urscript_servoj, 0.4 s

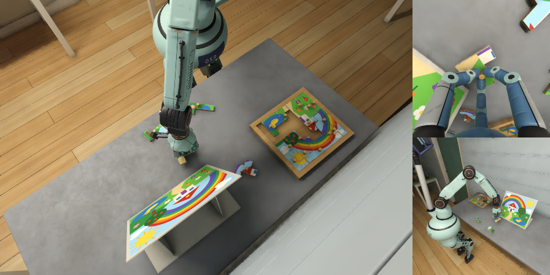R joints 45 40 100 11 34 -162, 338 -364 47, 0 0 -100, -31 95 0, 8, tips 0 -11 146, 11 6 146, -10 6 146. Torso joints 255. Base. Camera 679 -517 932, -34 25 -91, 63 78 -2
servoj([0.7783, 0.7049, 1.7494, 0.2006, 0.5888, -2.8249])
rq_move(241)
set_thumb([0.000, -0.011, 0.146])
set_index([0.011, 0.006, 0.146])
set_middle([-0.010, 0.006, 0.146])
set_torso([0.255])
set_base([0.000, 0.000, 0.0000])

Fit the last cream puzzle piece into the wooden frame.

servoj([0.7796, 0.6388, 1.7611, 0.1863, 0.6395, -2.6948])
rq_move(255)
set_thumb([0.000, -0.006, 0.143])
set_index([0.005, 0.003, 0.143])
set_middle([-0.004, 0.002, 0.142])
